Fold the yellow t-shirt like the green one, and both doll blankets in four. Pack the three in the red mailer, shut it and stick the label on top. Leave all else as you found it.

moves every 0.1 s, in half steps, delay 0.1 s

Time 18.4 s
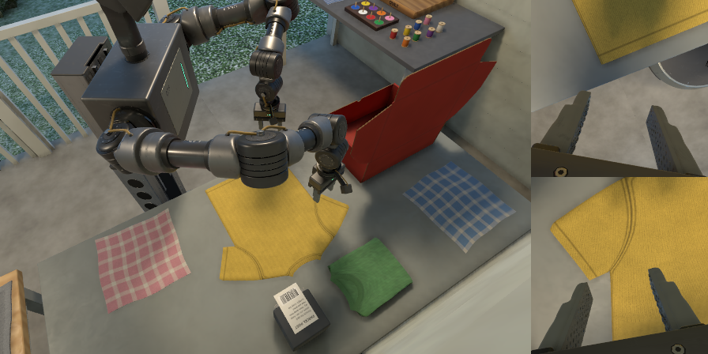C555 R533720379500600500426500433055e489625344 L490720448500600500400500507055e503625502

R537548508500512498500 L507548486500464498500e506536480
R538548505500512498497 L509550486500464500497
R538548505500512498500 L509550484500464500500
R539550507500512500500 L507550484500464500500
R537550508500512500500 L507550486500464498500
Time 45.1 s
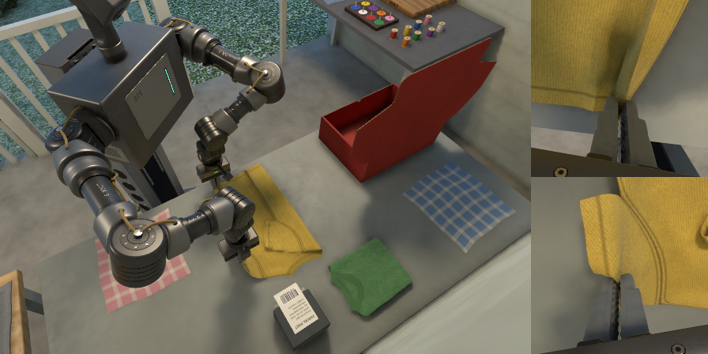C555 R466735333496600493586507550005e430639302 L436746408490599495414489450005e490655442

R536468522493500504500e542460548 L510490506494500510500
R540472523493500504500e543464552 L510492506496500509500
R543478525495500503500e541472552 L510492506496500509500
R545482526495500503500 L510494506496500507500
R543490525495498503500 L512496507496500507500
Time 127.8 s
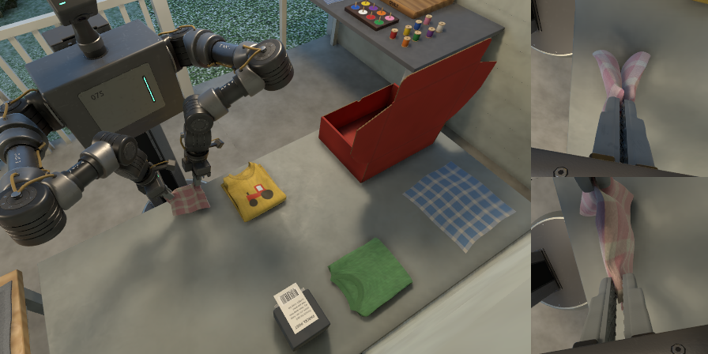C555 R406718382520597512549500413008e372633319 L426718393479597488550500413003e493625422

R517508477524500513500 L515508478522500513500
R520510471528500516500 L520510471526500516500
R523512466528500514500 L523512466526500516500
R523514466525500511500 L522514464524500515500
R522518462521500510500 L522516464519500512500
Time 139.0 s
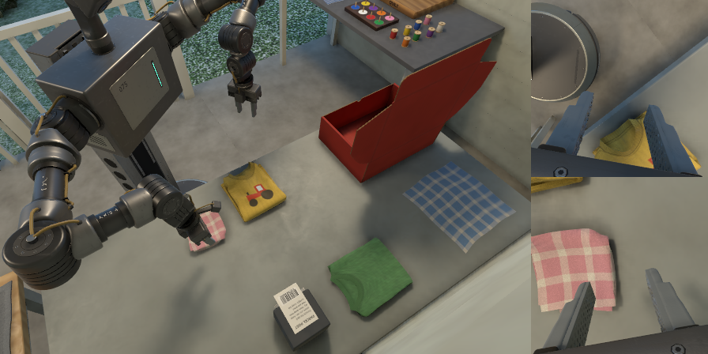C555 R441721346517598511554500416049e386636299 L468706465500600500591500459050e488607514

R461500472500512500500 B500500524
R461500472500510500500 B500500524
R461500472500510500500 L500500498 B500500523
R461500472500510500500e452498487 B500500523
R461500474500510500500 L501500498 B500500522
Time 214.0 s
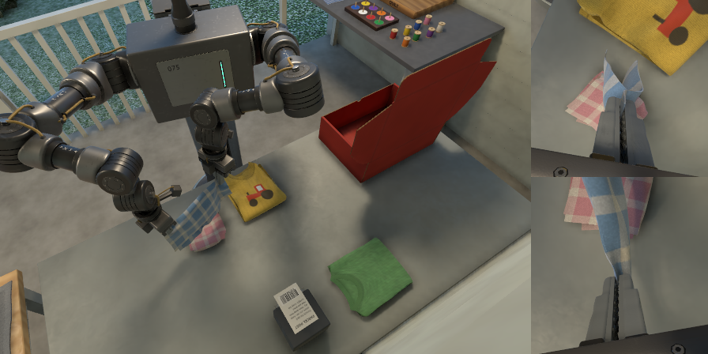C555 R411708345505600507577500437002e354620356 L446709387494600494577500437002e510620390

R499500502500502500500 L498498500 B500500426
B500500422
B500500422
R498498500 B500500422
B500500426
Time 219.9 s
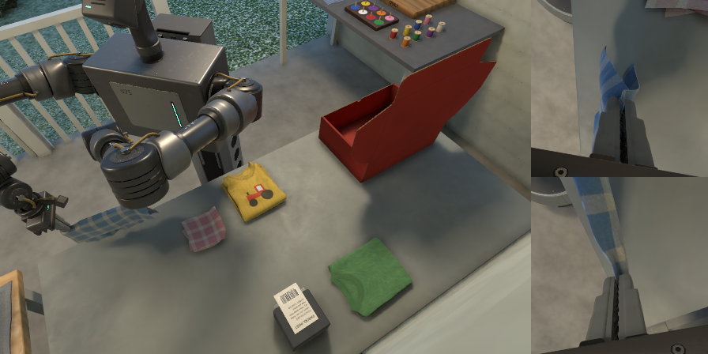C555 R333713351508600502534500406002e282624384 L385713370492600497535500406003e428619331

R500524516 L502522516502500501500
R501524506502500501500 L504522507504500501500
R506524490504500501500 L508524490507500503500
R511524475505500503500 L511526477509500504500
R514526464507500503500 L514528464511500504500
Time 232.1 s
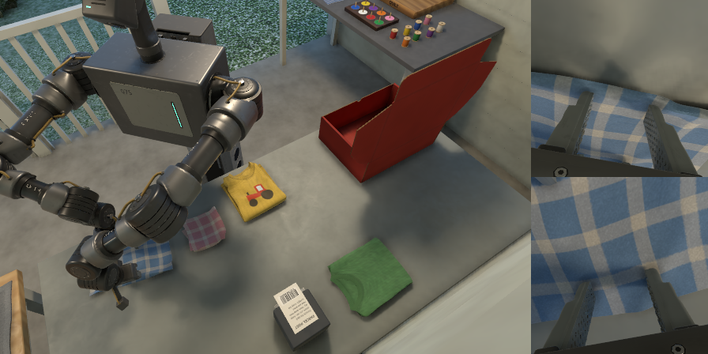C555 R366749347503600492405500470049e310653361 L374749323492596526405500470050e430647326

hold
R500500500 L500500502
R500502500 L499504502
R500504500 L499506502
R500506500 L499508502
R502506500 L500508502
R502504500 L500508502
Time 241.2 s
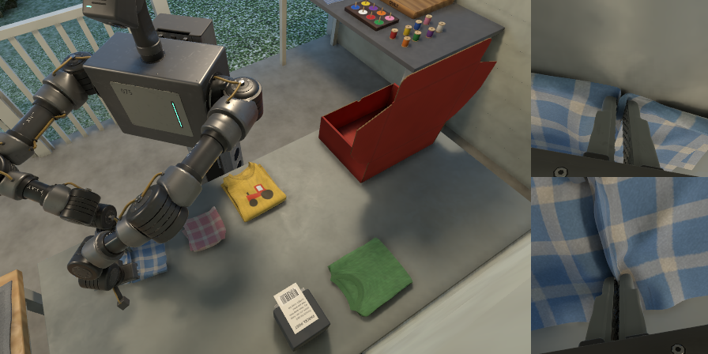C555 R366750347502600491405500470002e311655361 L373750324492596526405500470009e430649326

R498480500 L500486502
R500462500 L500466500
R500448500 L500450500
R500442502 L502442500
R500440500 L502442500
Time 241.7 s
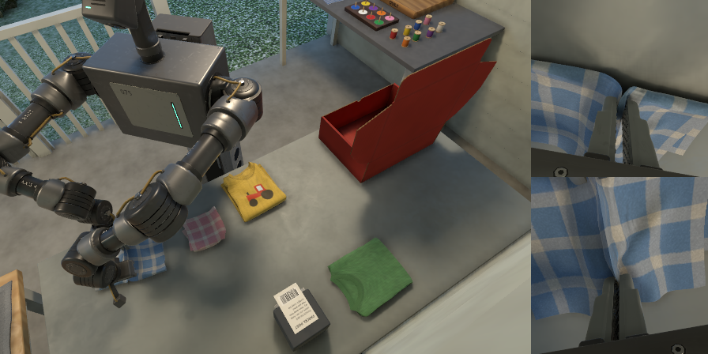C555 R366742347503600491405500470002e310650361 L373743324492596526405500470008e431644325

R500442500 L500444500
R500442500e500450502 L500444500
R500442502e499436502 L500444502
R503442503e503428503 L500442502
R503442503e501432506 L501440504
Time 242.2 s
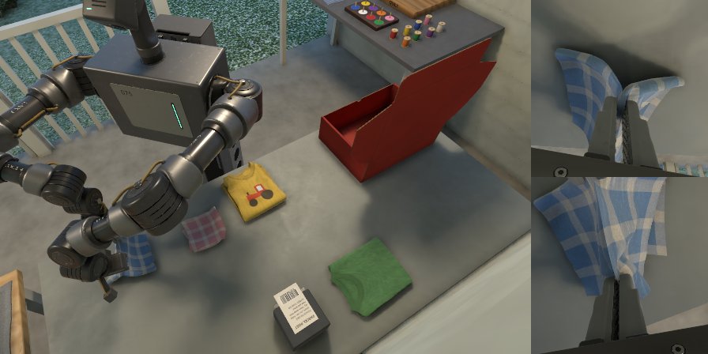C555 R366728347503600491405500470002e309638362 L373728324492596526405500470008e434634324

R501444506502500500500e502444510 L501444506
R501442506 L501442504
R501444506 L501444506
R501454506 L501452506
R501466504 L501466506
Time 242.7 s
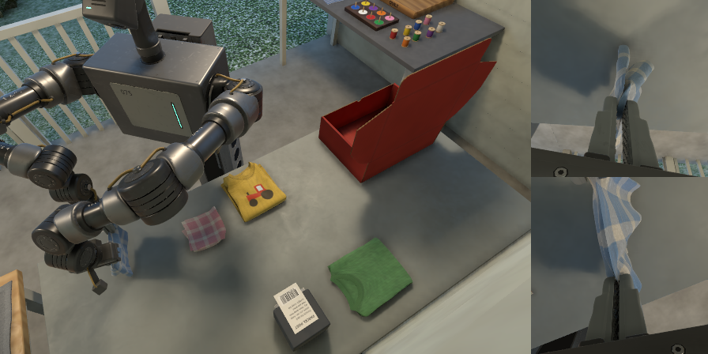C555 R366714348503600492405500470002e309624364 L374714325492596526405500470008e436624325

R500482502 L500482502
hold
L500500500
hold
hold
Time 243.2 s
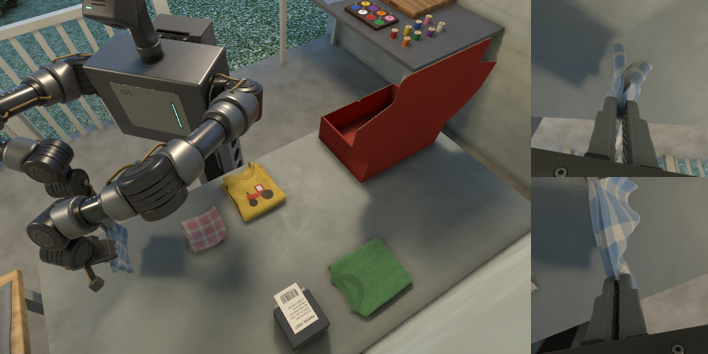C555 R367710348503600492405500470002e309620365 L374711326492596526405500470008e437621325

hold
hold
hold
hold
hold
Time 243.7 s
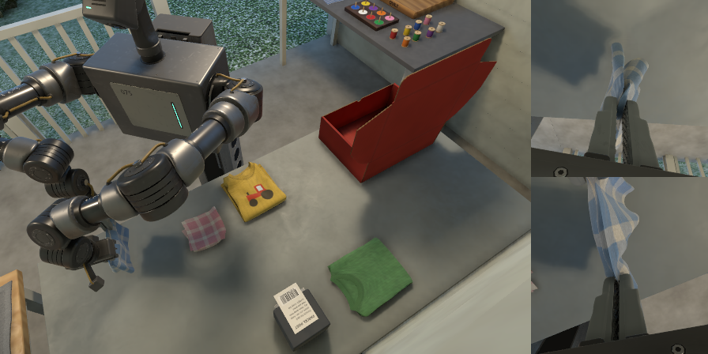C555 R367710349503600492405500470002e309620365 L374711326492596526405500470008e437621325

hold
hold
hold
hold
hold
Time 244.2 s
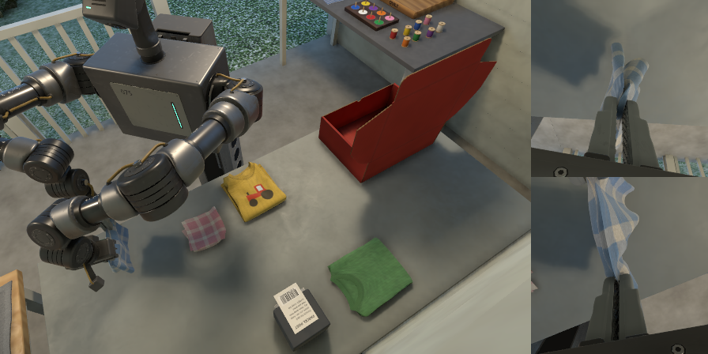C555 R367710349503600492405500470002e309620365 L374711326492596526405500470008e437621325

hold
hold
hold
hold
hold
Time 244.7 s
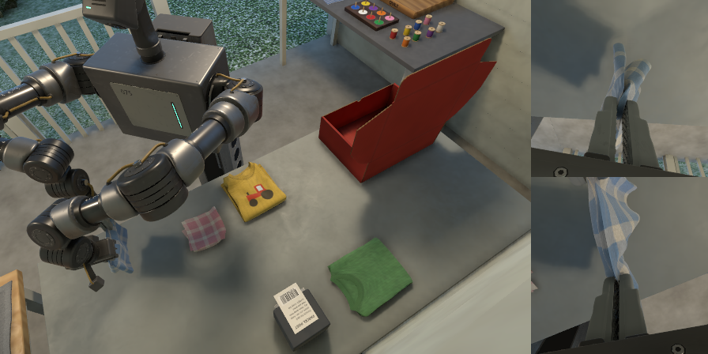C555 R367710349503600492405500470002e309620365 L374711326492596526405500470008e437621325

hold
hold
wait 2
R507492503500496500500 L511492502500496500500
R515486503500490500500 L522484505500490500500
R525476502500482500500 L537474510500484502500
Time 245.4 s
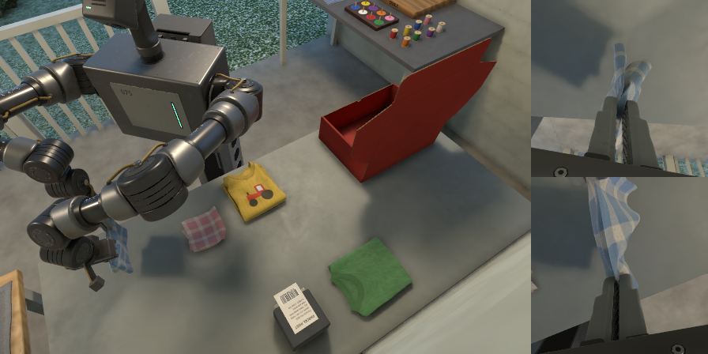C555 R367710349503600492405500469002e309620365 L374711326492596526405501469008e438621325

R531470503502478501500 L548466511502478501500e572476483
R534464504502474501500e533456501 L554462512502474501500
R534466504502474501500e536446504 L553462514502474501500
R534464504500474502500e534450504 L553464516502476501500
R534464504502474500500e532462505 L553466516502476500500
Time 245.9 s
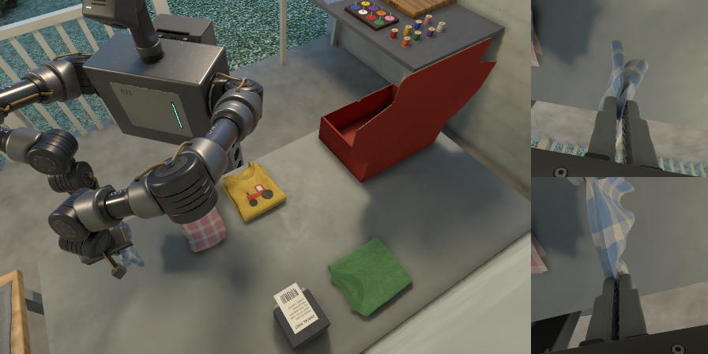C555 R374703349503600494412500452002e316612365 L385703328486596525412499452008e455616321

R534464504502474500500e530470503 L551466515502474500500
R533466502502474501500 L551466517502474501500
R535464502500474502500 L551464517502476501500
R535464502500474502500 L551464517502476501500
R536464504502474501500 L551464517502476501500
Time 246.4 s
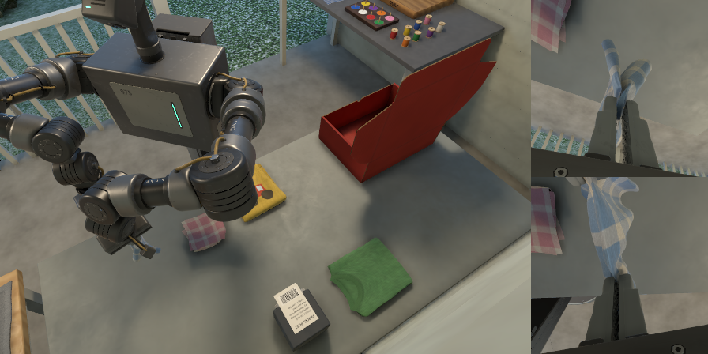C555 R382694350503600496425500433002e324604366 L398694332479595522425499434007e474612321

R533468502502476501500 L547466518502476501500
R529472501500480500500 L541470515502480500495
R521478501500486500500 L529478512502484500500
R511488502500492500500 L515488505
R502496500500496500500
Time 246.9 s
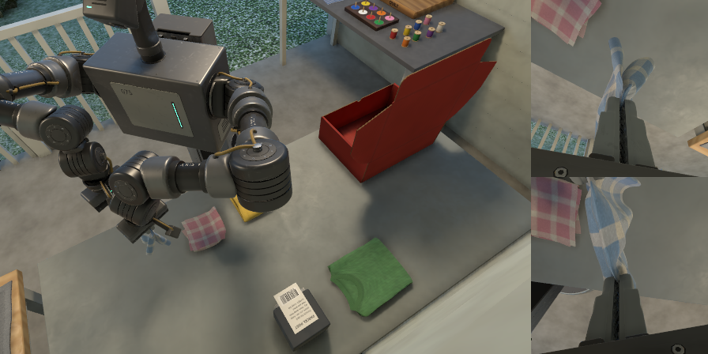C555 R390686351503600498439500421002e330598367 L409686336474595519439499421003e489610323

hold
hold
R500500500
L500500502
hold
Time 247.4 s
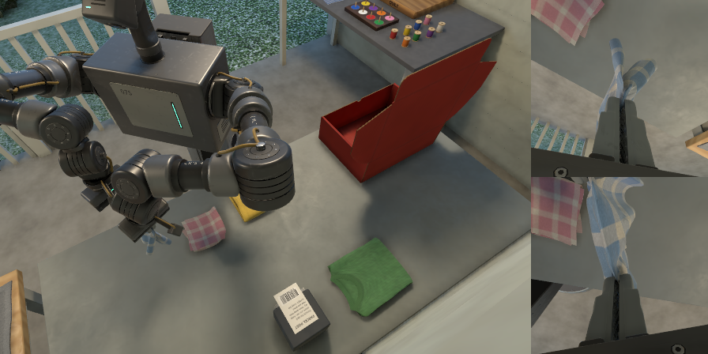C555 R390686351503600498440500420002e331598367 L410686336474595519440500420003e490609323

hold
hold
hold
hold
hold
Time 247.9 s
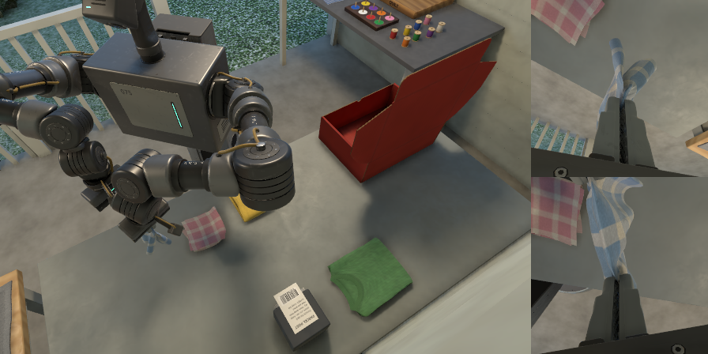C555 R391686351503600498440500420002e331598367 L410686336474595519440500420003e490609323

hold
hold
hold
hold
hold
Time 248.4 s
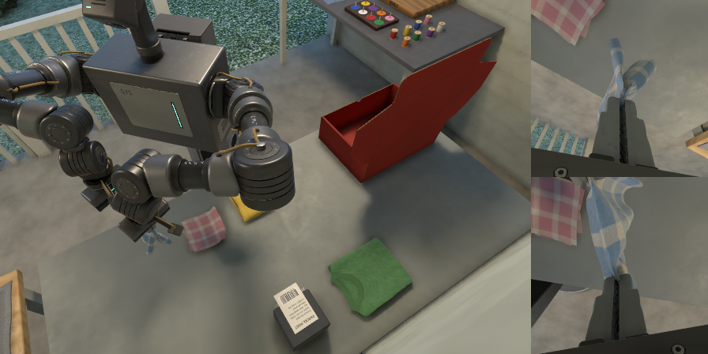C555 R391686351503600498440500420002e331598367 L410686336474595519440500420003e490609323

hold
hold
R500494500 L500496500
R500482500e502480501 L500482500e500480502
R500464500e502462501 L500464500e500462502
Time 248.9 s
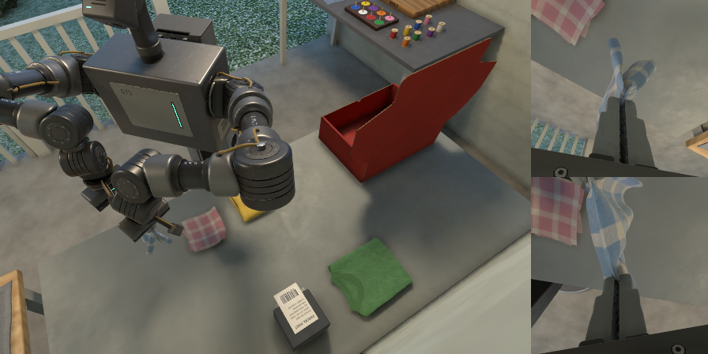C555 R391686351503600498440500420002e331598367 L410686336474595519440500420003e490609323

R500450502e500450502 L500448502e500450502
R500446502e500450502 L500446502e502450501
R500450502e500452502 L500450500e502452501
R500456500e500456498 L500458500e500456500
R500474500e501468494 L500472500e499468496
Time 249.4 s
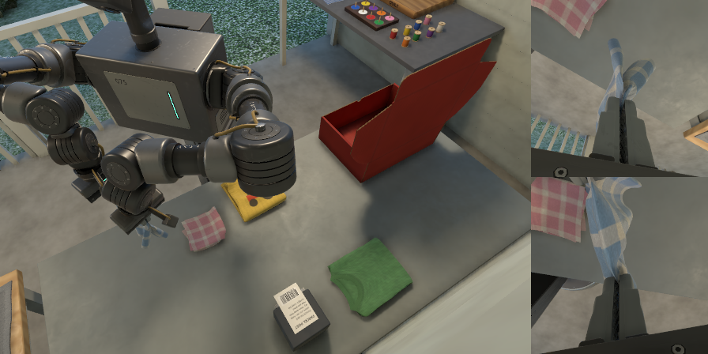C555 R391674351503600497440500420002e331587367 L410674336474595519440499420003e490598324

L500488500e499484496
Le500496500
hold
hold
hold
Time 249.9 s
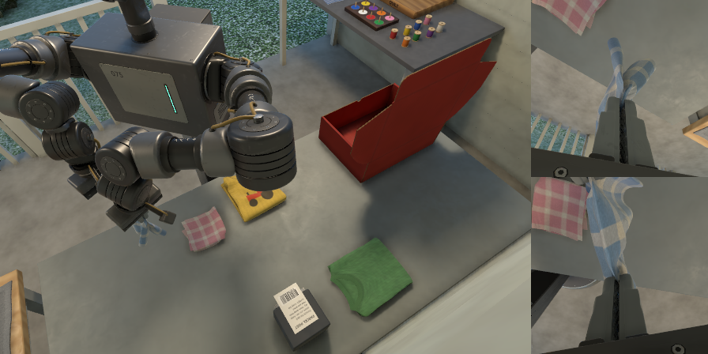C555 R391671351503600498440500420002e331583367 L410671336474595519440500420003e490594324

hold
hold
B499500496
B495500485
B490500469
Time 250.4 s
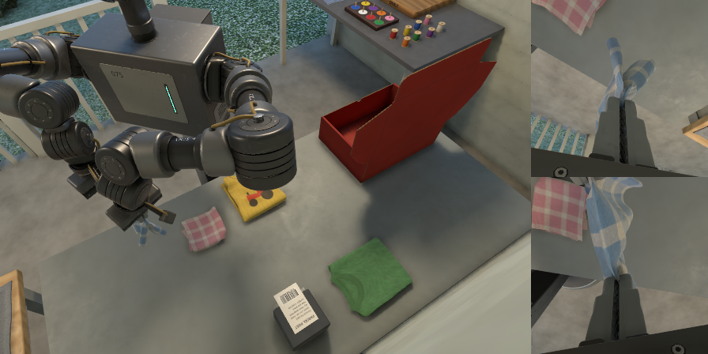C555 R391671351503600498440500420002e331583367 L410671336474595519439500420003e490594324

R495498505 L497498505 B486501453
B482501441
L493498506 B479501433
B477501428
B478502427
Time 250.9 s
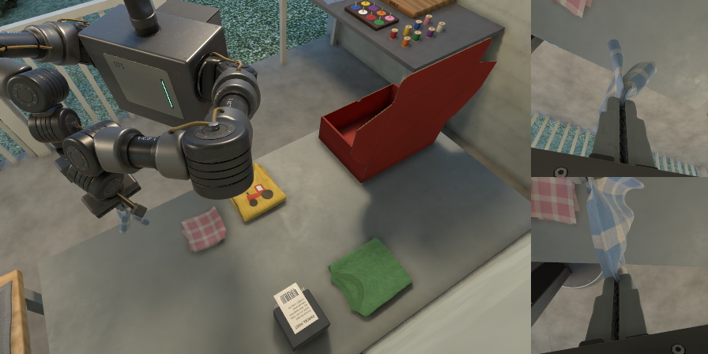C555 R377671364503600497427500432002e321583390 L393671347478595523427500432003e471594320

B479501432
B482501443
B485501453
B489501466
L503500495 B494500483
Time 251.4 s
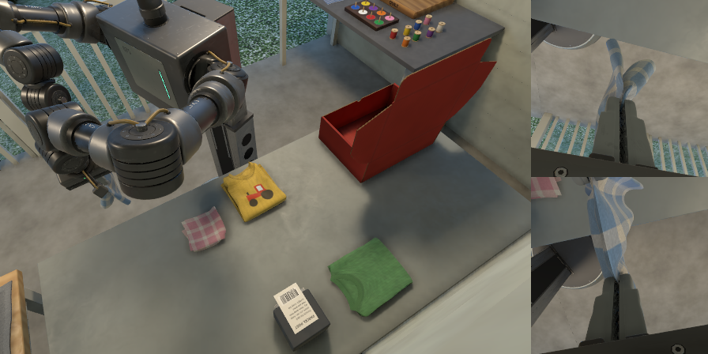C555 R363671385502600496413500450002e315583423 L375671364484595528413500450003e444594320

R503500495 B495500496
R503500495 B488500501
B477500501
B466500501
L507494511 B456500501
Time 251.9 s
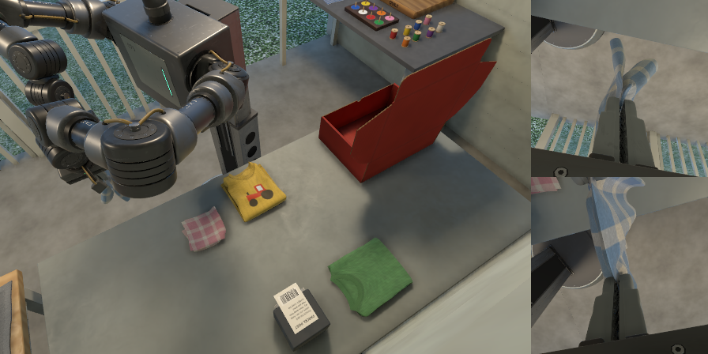C555 R365672390502600497412501453002e319583431 L376672369485595529412500453003e444594324

B447500500
B440500500
B435500500
B432500500
B431500499
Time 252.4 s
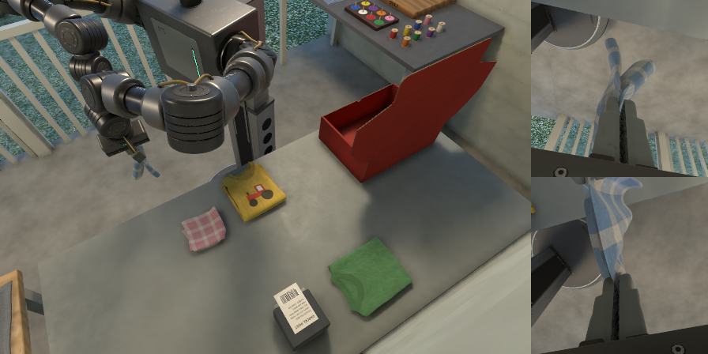C555 R384671412502600497412500453002e337583452 L396671391485595528412500453003e463594345

L501498504500500500500 B431500499
B435500499
B439500500
B445500500
B453500500
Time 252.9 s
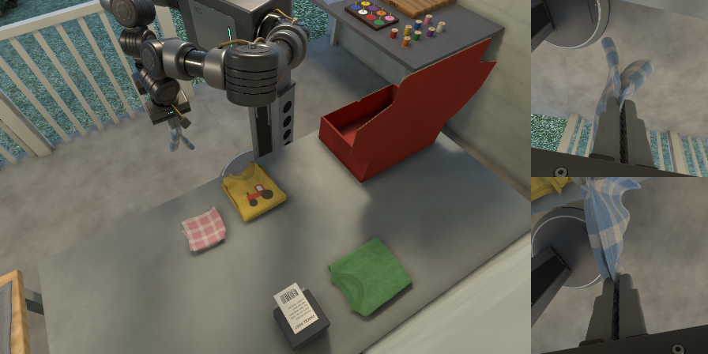C555 R408671439502600496412500453002e361583478 L419671418484595528412499453003e486594371

B463500500
B474500500
B485500500
B495500501
B500500505
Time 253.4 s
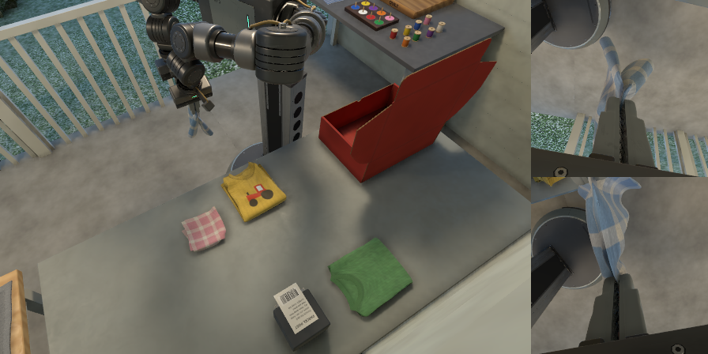C555 R420671452501600496412499453002e372583491 L431671431484595528412499453003e498594384

B501500512
B500500520
B500500527
L506498501 B500500533
B500500539
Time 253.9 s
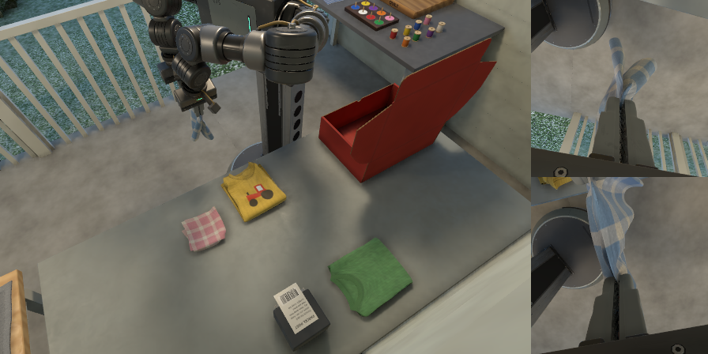C555 R423671448502600497414500448002e374583485 L435671428483595528414500449003e505594386

B500500546
R500500498 B500500553
B500500557
B500500563
B500500567
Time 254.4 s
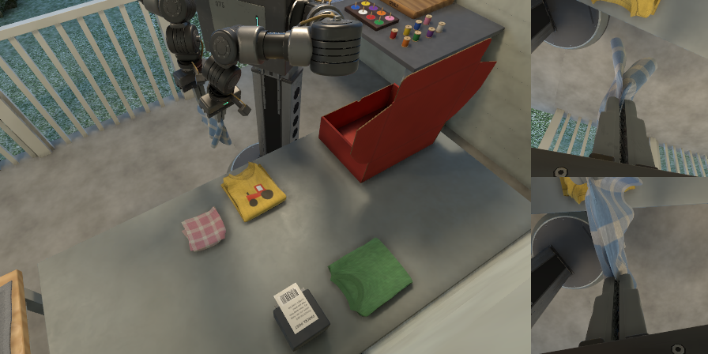C555 R438671439503600497425500434002e383583467 L454671421479595524424500434003e530594392

R502500501 L502500500 B500500572
B500500575
B500500578
B500500582
B500500583
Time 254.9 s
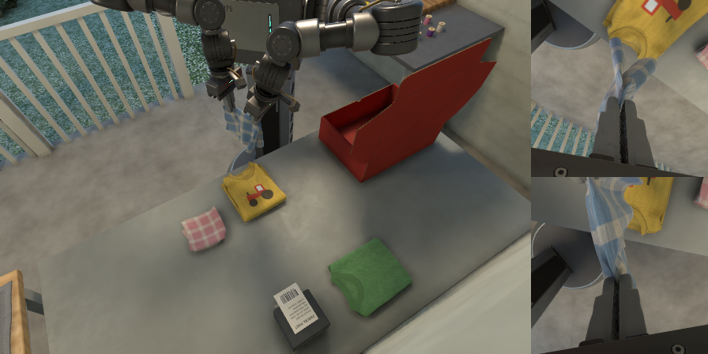C555 R463671430503600498445500417002e403583443 L483671417473595518444500417003e564594409

R500500500500498500500 L500498502500498500500 B500500586
B500500586
B500500588
B500500588
B500500586
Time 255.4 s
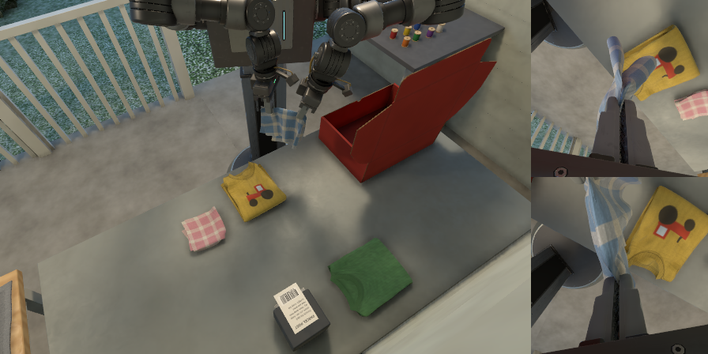C555 R494671428504600499474500404002e432583422 L517671422469595508473500404003e596594440

R499498502 B500500586
B500500584
L498500500 B500500583
B500500580
B500500576
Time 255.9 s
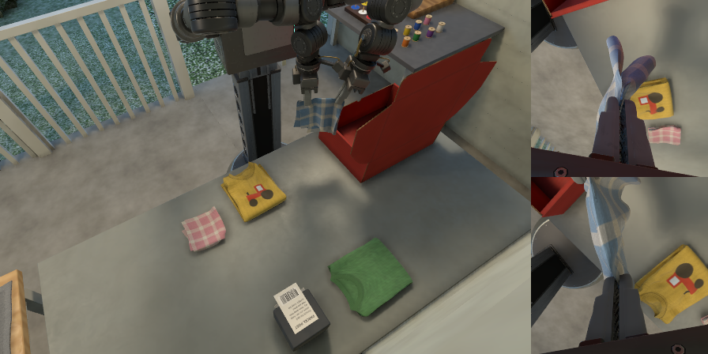C555 R523671437504600500505500400002e467583412 L547671438468595498504500400003e617594479

B500500572
B500500568
B500500562
R498500499 B500500558
B500500553
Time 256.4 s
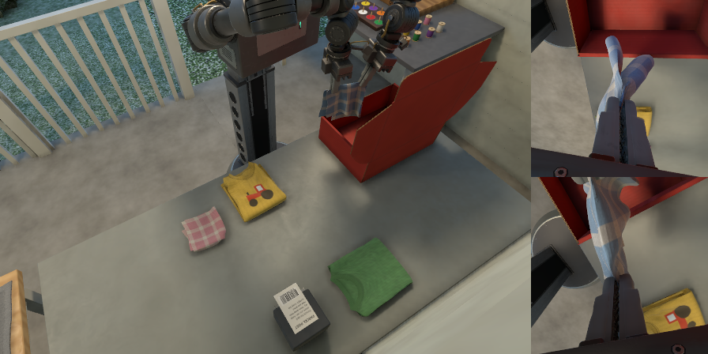C555 R545671450504600501530500405002e496583411 L568671457469595490530500404003e625594515

L498500499 B500500546
B500500540
B500500534
B500500527
R498500499 B500500520
